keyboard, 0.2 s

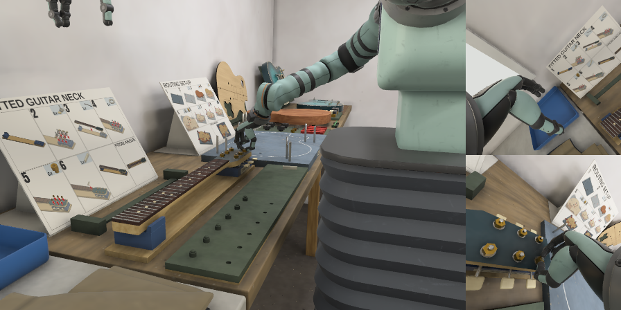R 37 281 1198, 0 100 0, -64 0 77, 4, tips 12 27 91, 16 48 92, 6 38 52. L -227 -61 631, 0 100 0, 94 0 -34, 70, tips 12 2 105, 18 -80 105, 3 -81 105. Base. Camera 329, 0 24 97, 100 0 0

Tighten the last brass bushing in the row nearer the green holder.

R> e4 x4
